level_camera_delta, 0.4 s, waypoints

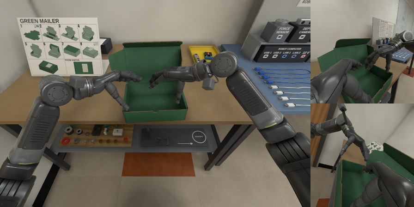R 35 354 389, -35 94 4, -85 -34 40, 96, tips 15 -12 123, 21 104 125, 4 106 125, -12 107 122, -28 104 102. L -81 330 365, 71 71 3, -32 35 -88, 96, tips 16 12 123, 21 -106 124, 4 -106 125, -12 -107 122, -28 -103 103. Base. Head 0 37. Camera 1260, 0 73 69, 100 0 0

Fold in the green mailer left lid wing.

R470520507533465467500t500500500i500502500m500500500r500500500 L476482490474469468500t500500500i500501500m500500500l500499499 B500500500
